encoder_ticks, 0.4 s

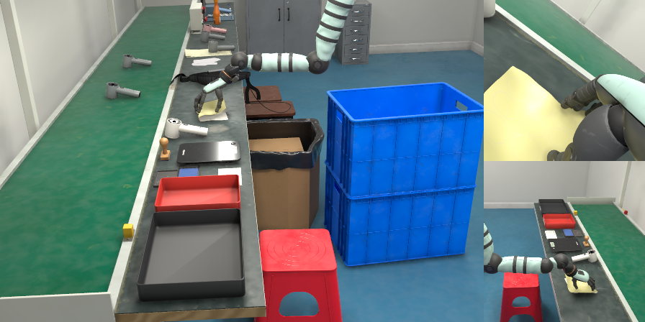R joints 10 11 88 -20 -56 9, 556 -16 17, 8 6 -99, 100 4 9, 66, tips 15 25 124, 25 100 126, 5 110 125, -16 109 121, -38 96 105. Torso joints 267. Base. Camera 463 2209 792, -1 -91 -42, -100 3 -4
2162,2170,3052,1820,1405,2155,66,15,25,124,25,100,126,5,110,125,-16,109,121,-38,96,105,267,0,0,2048

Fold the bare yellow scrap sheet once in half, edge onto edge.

2171,2207,3011,1767,1353,2200,65,15,25,124,25,103,125,5,110,125,-16,109,120,-39,95,106,267,0,0,2048
